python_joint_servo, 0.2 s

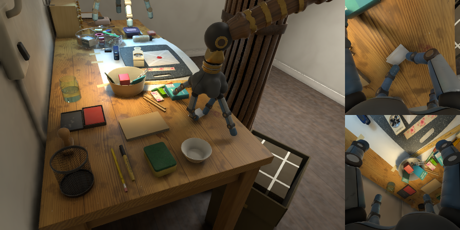R joints 18 44 -81 92 44 -97 -22, 583 73 277, 0 0 -100, 0 100 0, 195, tips 0 -110 179, 109 0 179, 0 109 179, -109 0 179. L joints -80 -49 48 90 44 -57 40, 396 451 18, 2 -6 -100, -93 -36 0, 31, tips 0 25 178, 141 0 161, 0 -26 178, -142 0 161. Torso joints 624. Camera 754 1012 489, -32 -74 -60, -93 36 5
right.servo_j([0.310, 0.776, -1.421, 1.606, 0.773, -1.701, -0.392])
right.gripper.move(0.195)
right.move_thumb(0.000, -0.110, 0.179)
right.move_index(0.109, 0.000, 0.179)
right.move_middle(0.000, 0.109, 0.179)
right.move_ring(-0.109, 0.000, 0.179)
left.servo_j([-1.403, -0.853, 0.846, 1.563, 0.771, -0.996, 0.690])
left.gripper.move(0.031)
left.move_thumb(0.000, 0.025, 0.178)
left.move_index(0.141, 0.000, 0.161)
left.move_middle(0.000, -0.026, 0.178)
left.move_ring(-0.142, 0.000, 0.161)
torso.move(0.624)

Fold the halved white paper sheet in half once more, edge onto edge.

right.servo_j([0.311, 0.776, -1.421, 1.609, 0.773, -1.703, -0.391])
left.servo_j([-1.392, -0.863, 0.846, 1.590, 0.769, -1.008, 0.696])
left.gripper.move(0.032)
left.move_thumb(0.000, 0.026, 0.178)
left.move_index(0.142, 0.000, 0.160)
left.move_ring(-0.143, 0.000, 0.160)
